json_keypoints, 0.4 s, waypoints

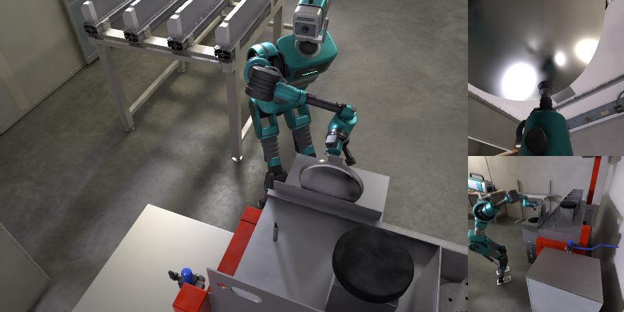R 597 -219 1094, 73 -68 -1, 63 67 39, 0. Camera 1172 -710 1894, -65 23 -72, 37 93 -4
{"arm": {"points": [508.7, -137.1, 1095.6, 590.5, -225.4, 1090.3, 603.1, -211.9, 1098.0]}}

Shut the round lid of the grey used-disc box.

{"arm": {"points": [469.4, -99.1, 1058.3, 550.5, -186.2, 1076.7, 561.9, -171.6, 1084.3]}}
